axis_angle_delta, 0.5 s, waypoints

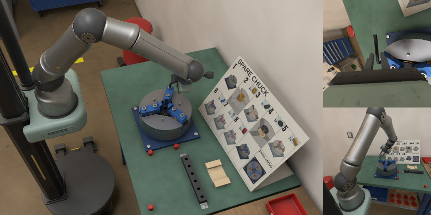R 518 -112 162, 1 57 -82, -13 -81 -57, 19. Base. Camera 155 -968 1140, 21 59 -78, 95 -31 1

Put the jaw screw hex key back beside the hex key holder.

position: 0.5 -0.5 0.0; rotation: 0.99 -0.14 -0.06 25.0
base: 0.0 0.0 0.0
